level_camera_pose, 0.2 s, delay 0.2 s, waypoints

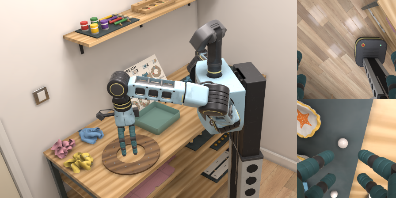R 229 1156 2031, -12 99 7, -57 -1 -82, 30, tips 18 -23 131, 19 23 131, -19 23 131, -19 -23 131. L -144 717 905, 0 100 0, -10 0 100, 112, tips 19 66 131, 19 -66 131, -19 -66 131, -19 66 131. Base. Camera 1242, -5 53 85, 99 10 0
R557789758488599507443499418030t500500500i500500500m500500500r500500500 L464679476500600500490500600112t500500500i500500500m500500500r500500500 B500500500

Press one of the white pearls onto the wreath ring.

R559792760489599508440500420030t500500501r500501500
